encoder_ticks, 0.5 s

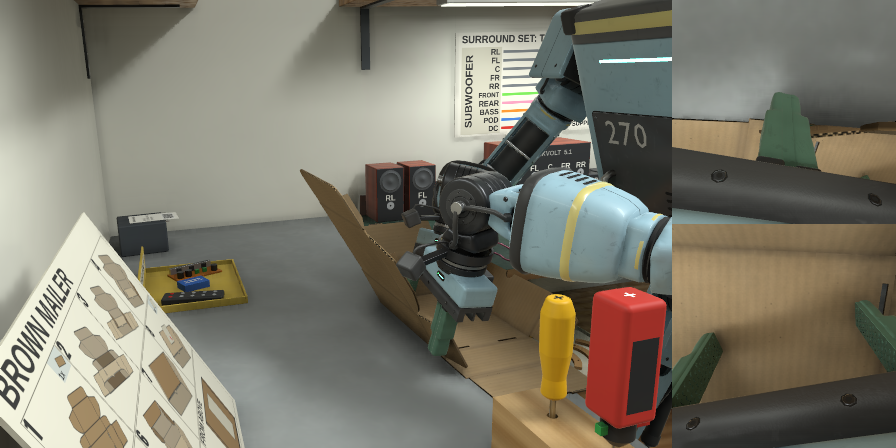R joints 41 30 -50 120 27 -94 -141, 408 -124 837, 33 11 -94, 32 -95 0, 110. L joints 71 29 -67 97 59 -81 63, 495 95 870, 14 -22 -97, 5 -97 22, 0. Torso joints 477. Base. Camera 819 807 1230, -25 -94 -24, -96 26 -3
2515,2385,1485,3414,2351,981,442,110,2859,2383,1280,3151,2725,1121,2770,0,477,0,0,2048

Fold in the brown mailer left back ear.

2510,2384,1479,3402,2347,991,440,110,2852,2389,1280,3235,2720,1096,2840,0,477,0,0,2048
